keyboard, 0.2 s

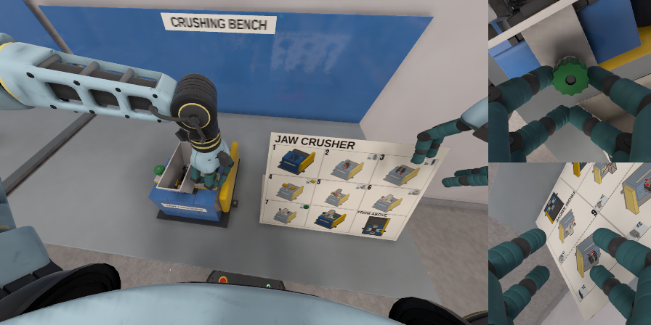R 355 236 173, 1 100 0, -42 0 91, 36, tips 19 -26 131, 19 26 131, -19 26 131, -19 -26 131. L -75 367 229, 0 100 0, 56 0 83, 22, tips 19 20 130, 19 -19 131, -19 -6 127, -19 5 126. Camera 550, 0 80 61, 100 0 0

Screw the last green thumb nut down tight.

L> a1 s1 e5 x15 thumb 0 1 1 index 0 -2 2 middle 0 -2 1 ring 0 2 1
